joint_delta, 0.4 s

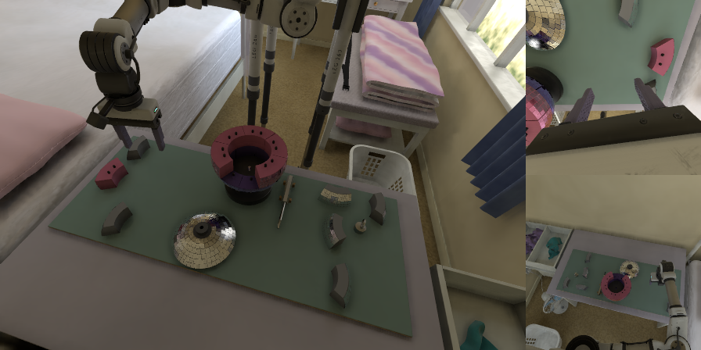R joints 79 98 -94 95 -82 85 4, 699 -278 167, -1 0 -100, 21 -98 0, 72. Torso joints 648. Base. Camera 1069 97 604, -64 -12 -76, -26 96 7

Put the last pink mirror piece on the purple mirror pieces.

R484468470349482484445500 B500500500
